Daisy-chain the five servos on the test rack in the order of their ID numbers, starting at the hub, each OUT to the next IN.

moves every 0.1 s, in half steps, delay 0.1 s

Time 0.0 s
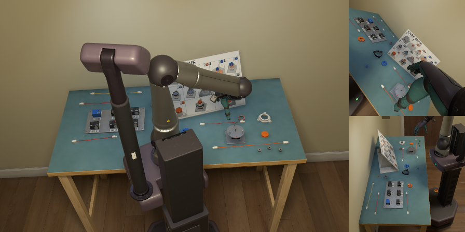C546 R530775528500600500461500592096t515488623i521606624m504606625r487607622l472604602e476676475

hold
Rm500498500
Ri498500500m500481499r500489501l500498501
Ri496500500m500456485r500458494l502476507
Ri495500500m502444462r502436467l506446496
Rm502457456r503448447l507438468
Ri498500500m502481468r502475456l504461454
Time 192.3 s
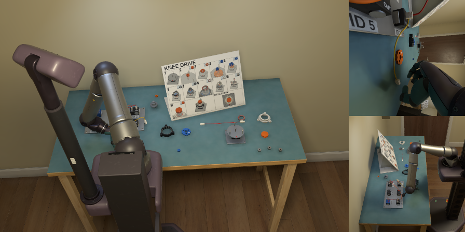C546 R412846534533572439591493541013t518527606i517567608m507544575r490540566l479539559e410731541

R502508498
R502518498
R502526498
R502528498
R502526498
R502520498
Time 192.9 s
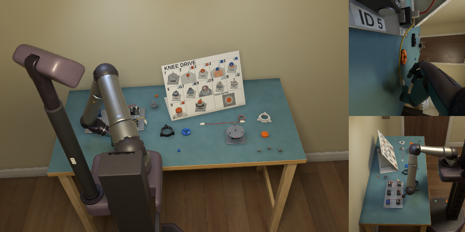C546 R412850533534571439591493541013t518527606i517567608m507544575r490540566l479539559e410734542

R506512500
R510504502
R514496505
R516492505
R518490505
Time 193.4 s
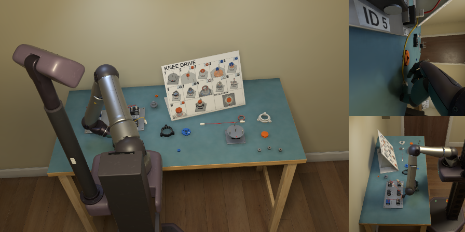C546 R413852534533572439591493541013t518527606i517567608m507544575r490540566l479539559e410736543

R518490505
R518492505
R518494505
R514492503
R508488500
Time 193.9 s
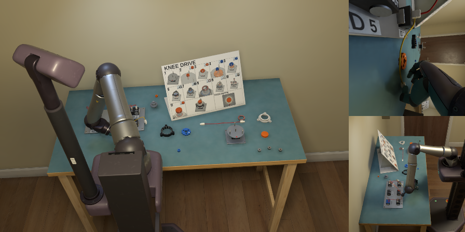C546 R417850535533572439591493541013t518527606i517567608m507544575r490540566l479539559e412734543

R498484498
R490484494
R484486491
R483490489e484494491
R486492491
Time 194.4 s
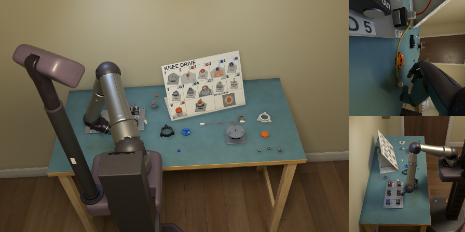C546 R416848535533572439591493541013t518527606i517567608m507544575r490540566l479539559e412732542

R492496494
hold
hold
hold
hold
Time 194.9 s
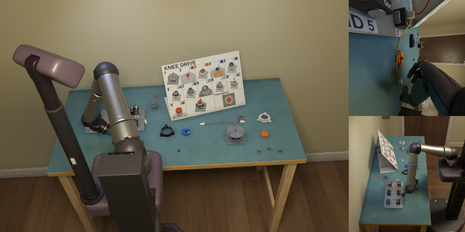C546 R414847534534572439591493541013t518527606i517567608m507544575r490540566l479539559e410731541

hold
R506494506506496506500i500499500
R509488516509492510500t500503499i500497499m500500499r500500499
R518482535515488519500t500501500i500499500
R527482553519486523500t500503499i500497499
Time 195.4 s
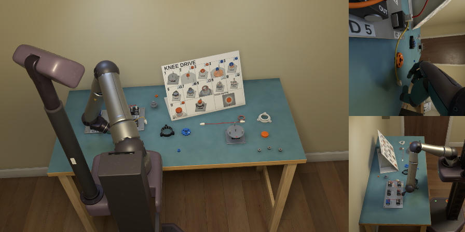C546 R414846536532575442590495544011t518529606i518565607m507544574r490540566l479539559e411729541

R536480572521484527500t500500501i500500501r500500501
R542480584521482529500m500500501
R545480592521482529500
R547480594521484529500
R547480596520486531500r500500499
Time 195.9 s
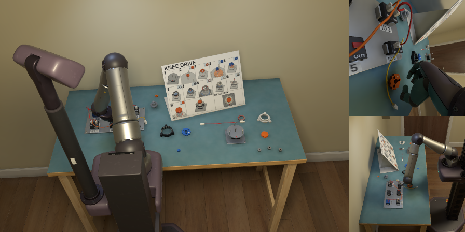C546 R421843553522587457584505554010t518529607i518565608m507544574r490540567l479539559e423718538

R547480596520486531500
R547480596518486533500
R545484592518486533500
R542490582516488533500
R535500566516488533500
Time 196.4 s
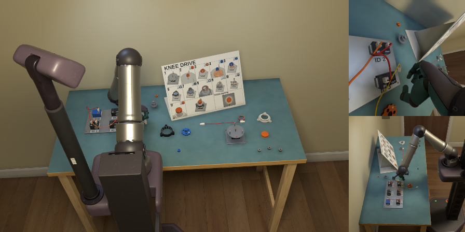C546 R430840574505595470576516563010t518529607i518565608m507544575r490540566l479539559e438711534

R524510545515490529500
R513516527511492525500e530502500
R505516510507496516500e514504503
R502512502
R502506498502500504500
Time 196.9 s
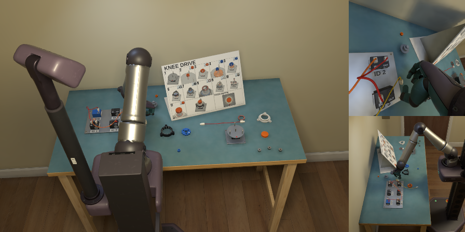C546 R433842582489597477568524569010t518529607i518565608m507544575r490540566l479539559e448710533

R502502496502500502500
hold
hold
hold
R500508500496500498500
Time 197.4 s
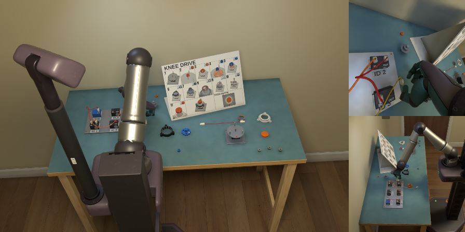C546 R434843582488597478568524569010t518529607i518565608m507544575r490540566l479539559e448710533

R500520500492500498500
R500530500488500497500
R500536498488500497500
R500534498488502495500
R500530498488502495500
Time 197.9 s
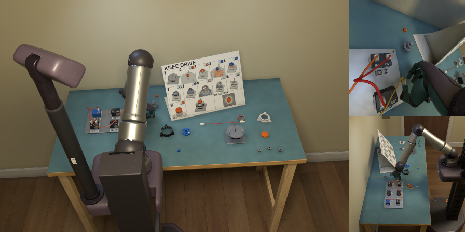C546 R434848582490595472568527568010t518529607i518565608m507544575r490540566l479539559e449715537

R500522498
R502516498
R502510498
hold
hold
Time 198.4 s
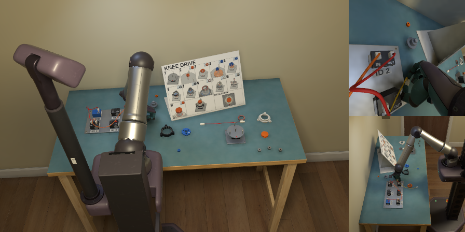C546 R434852582491594468569529566010t518529607i518565608m507544575r490540566l479539559e449720540

Rt500505500i501495500
hold
Ri501494500
Ri500494500
Rt500501500i500495500
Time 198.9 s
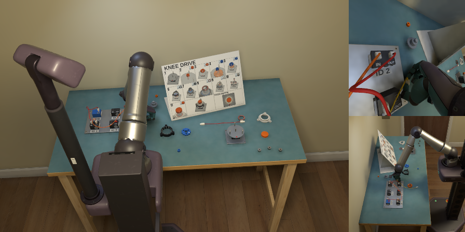C546 R434852582491594468569529566003t518534607i519559608m507544575r490540566l479539559e448720540

Rt500502500i501494500
Rt500503499i501494499
Rt500499499i500499499
Rt501504497i501496497m500500498r500500499l500500499
Rt501509495i501492494m500500497r500500497l500500497
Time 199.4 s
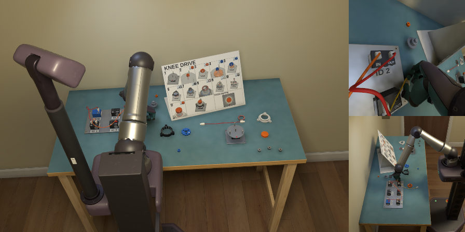C546 R434852581491594468569529566000t517534607i519554608m507544575r490540566l479539559e449720540

Rt501512494i502490494
Rt501511494i502490494m500500497r500500497
Rt501512494i502489494m500500497r500500497l501501498
Rm500500497l501501498
Ri501489493m500500497r500500497l501501498
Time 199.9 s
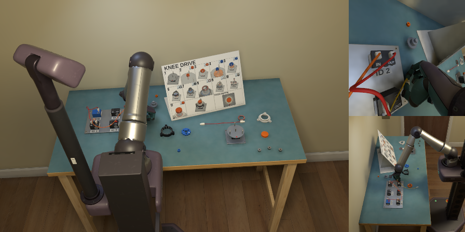C546 R434852581491594468569529566000t518535606i521554608m507544570r490540562l479540555e449720540

Rm500500497r500500497l500500498
hold
Rm500500497r500501498l500500498
hold
Rt502511494m500500497r500501498l500501498
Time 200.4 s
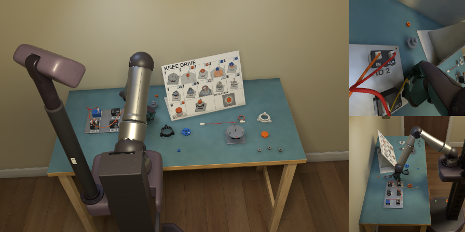C546 R434852581491594468569529566000t517535606i519554608m507544566r490540558l479540552e449720540

hold
R500492498
R500486498m500501499r499502499l500501500
R500480498
R502476498
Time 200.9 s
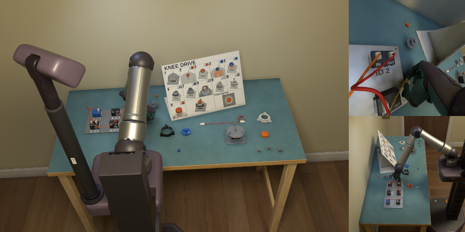C546 R433851581491594468569529566000t517536606i519553608m507544563r490542556l478542551e449719540

R500466494506500502500
R499458486514502507500
R495444476520502509500
R494432466523504511500
R488416453523504511500
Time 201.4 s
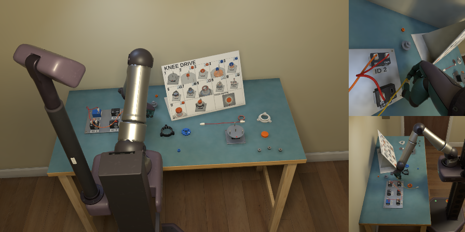C546 R433843580488596475569526567000t517536606i519553608m507545563r490542556l478542551e449712535

R487404441523504511500
R481396433523502511500
R478394429523502511500
R472394428523502511500
R465394430521502511500
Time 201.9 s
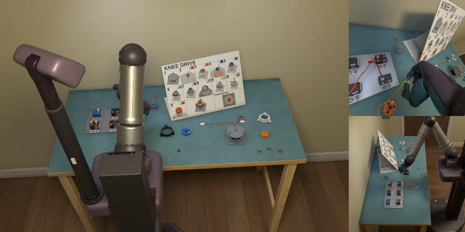C546 R429825570481598491569520570000t517535606i519553608m507545563r490542556l478542551e446693516

R459396432521500511500
R453398434521500511500
R447400435523500511500
R439402437523500513500
R429408440523500513500
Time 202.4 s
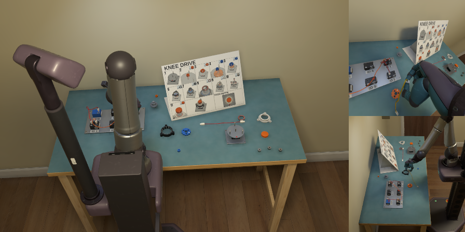C546 R419801555472596510568512572000t517535606i519554608m507545563r490542556l478542551e441679486

R419416446523498513500
R406430457521498513500
R393446469521498513500
R391470484521498513500
R392492497521498513500
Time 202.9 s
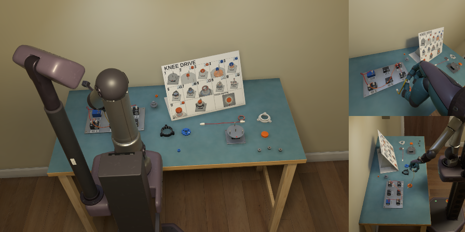C546 R402786547465590524567506574000t517535606i519554608m507545563r490542556l478542551e438676461

R404512503523498513500
R414524506523498513500
R432534505523496513500
R448538503519496513500
R464542502515496511500
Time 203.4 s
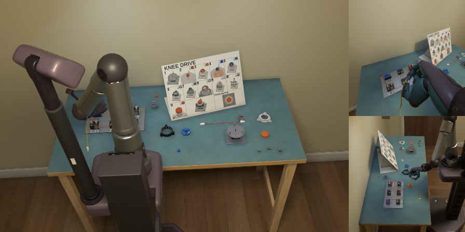C546 R380789548457581539565499576000t517535606i519554608m507545563r490542556l478542551e435678481

R474542503
R489536513506500504500
R503530528
R514526545
R519526555
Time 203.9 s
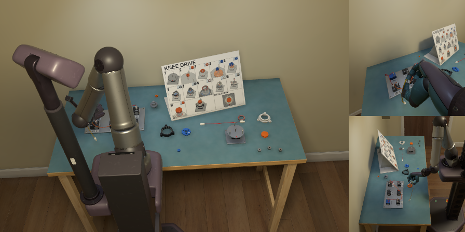C546 R376796550453577543565497576000t517535606i519554608m507545563r490542556l478542551e429684499

R519532563500508500500
R521538569500516500500
R522546573500524500500
R522550575500530500500
R522556573500534500500
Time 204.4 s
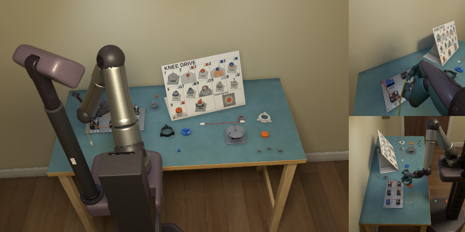C546 R380804565457577546571498570000t517535606i519554608m507545563r490542556l478542551e428690511

R522560573500536500500
R520564571502536500500
R521568567502536500500
R519572563500536500500
R517576559500538500500
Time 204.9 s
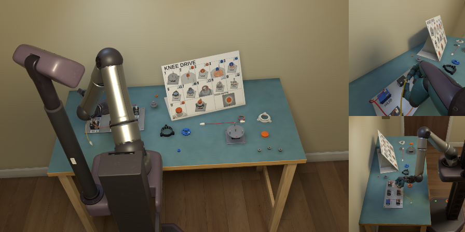C546 R385818581470577556587497550000t517535606i519554608m507545563r490542556l478542551e421704526

R513576555500538500500
R512576547500536500500
R510568537500536500500
R509560526500536500500
R505548518500536500500
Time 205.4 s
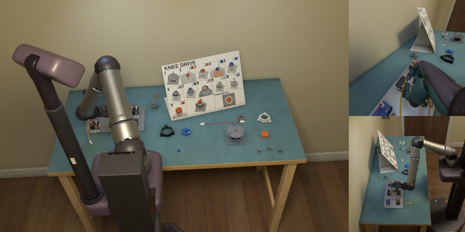C546 R388834592486577562597498525000t517535606i519554608m507545563r490542556l478542551e414721538

R505536512500536500500
R502524508502532500500
R502516504502526500500
R502508502500516500500
R502504500
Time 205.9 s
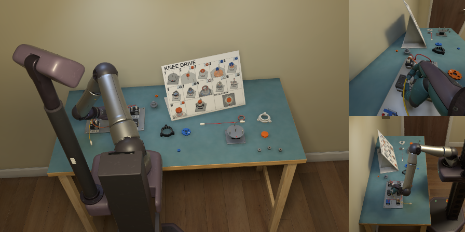C546 R388840595500577564600497503000t517535606i519554608m507545563r490542556l478542551e409732541

hold
hold
hold
hold
hold
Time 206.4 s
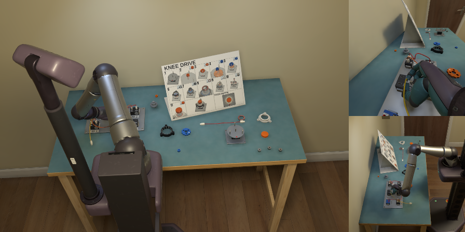C546 R389841595502577563600497500000t517535606i519554608m507545563r490542556l478542551e409734542

hold
hold
hold
hold
hold
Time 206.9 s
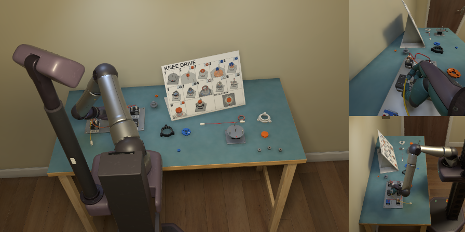C546 R389841595502577563600497500000t517535606i519554608m507545563r490542556l478542551e409734542

hold
hold
hold
hold
hold
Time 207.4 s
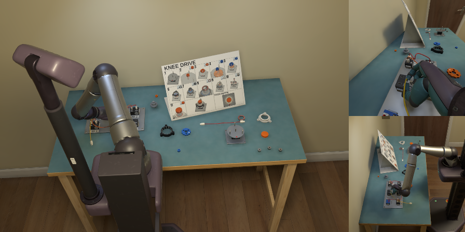C546 R389841595502577563600497500000t517535606i519554608m507545563r490542556l478542551e409734542

hold
hold
hold
hold
hold
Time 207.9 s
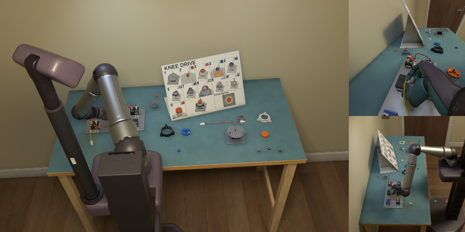C546 R389841595502577563600497500000t517535606i519554608m507545563r490542556l478542551e409734542

hold
hold
R502498508502502502500
R503498518504504502500
R503500528506508502500
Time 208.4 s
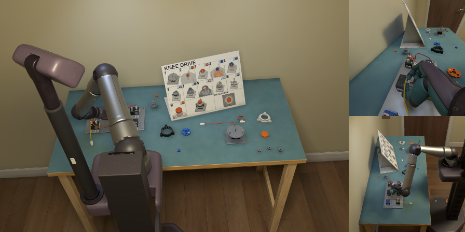C546 R389841596502577564600498500000t517535606i519554608m507545563r490542556l478542551e409734542

R502502530506508502500
R503504526504508502500
R503504518504504502500
R503502512
R502504506502502502500
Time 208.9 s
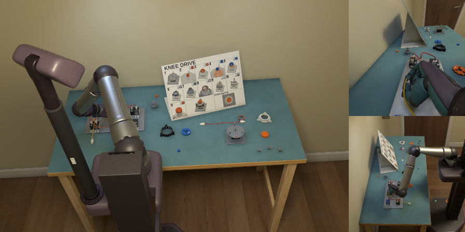C546 R389842601504575566600499495000t517535606i519554608m507545563r490542556l478542551e409737543

R502504502
R502504500
R502504498
R500506498
hold
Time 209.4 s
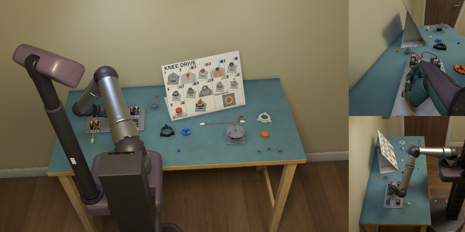C546 R389842602504575566600500494000t517535606i519554608m507545563r490542556l478542551e409738543

hold
hold
R502500498
R502496496
R500496496
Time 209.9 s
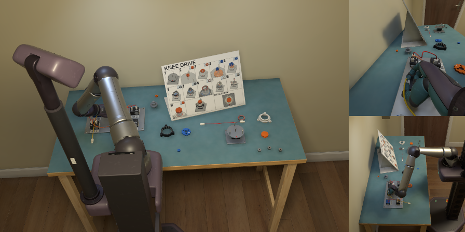C546 R389843602504575566600500494000t517535606i519554608m507545563r490542556l478542551e409738543

hold
R500500496
R500502496
R500504496
R500506496
hold
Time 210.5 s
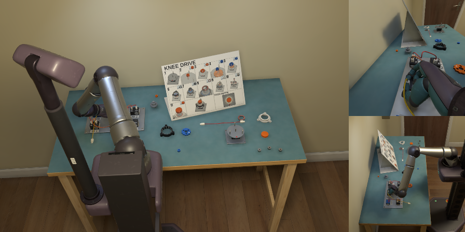C546 R389843602504575566600500494000t517535606i519554608m507545563r490542556l478542551e409738543

hold
R500504498
hold
hold
hold
